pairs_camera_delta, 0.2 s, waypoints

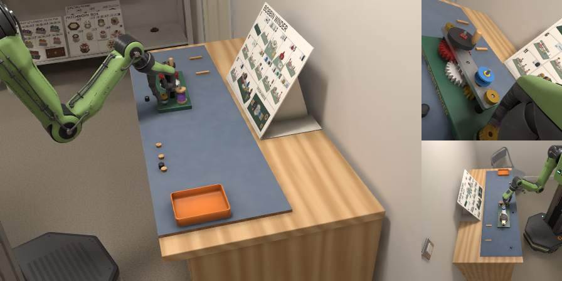R -153 -148 1537, 8 84 54, 72 -42 56, 9, tips 15 30 124, 15 64 125, 7 45 69, -10 41 62. Base. Camera 780, -6 -83 -55

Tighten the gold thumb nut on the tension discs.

position x=+0 y=+0 z=-1 grip=+7 thumb thumb_x=-6 thumb_y=-4 thumb_z=+0 index index_x=+6 index_y=+4 index_z=+0 middle middle_x=+0 middle_y=+0 middle_z=+0 ring ring_x=+0 ring_y=+0 ring_z=+0 | base forward=+0 left=+0 turn_left=+0.0
